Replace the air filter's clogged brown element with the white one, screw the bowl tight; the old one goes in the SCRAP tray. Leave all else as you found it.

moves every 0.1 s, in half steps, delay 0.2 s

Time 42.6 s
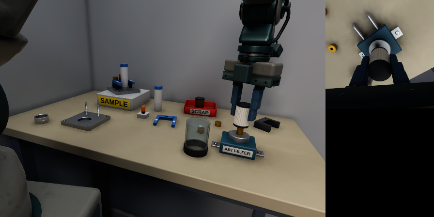C519 R552544356500600500562500422033e502445296

R500510500
R500510500
R500510500
R500510500
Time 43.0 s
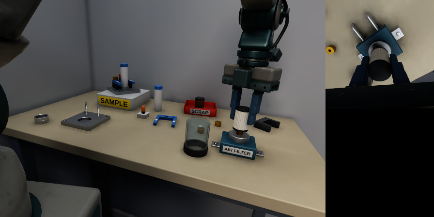C519 R552547356500600500562500422033e503446296

R500510500
R500510500
R500510500
hold
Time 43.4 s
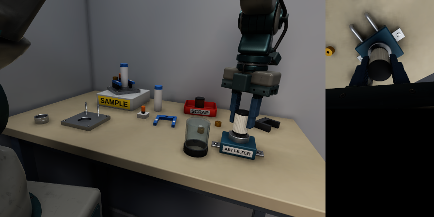C519 R552549356500600500562500422033e504447297

hold
R500500500
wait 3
R500500500500500500521
hold
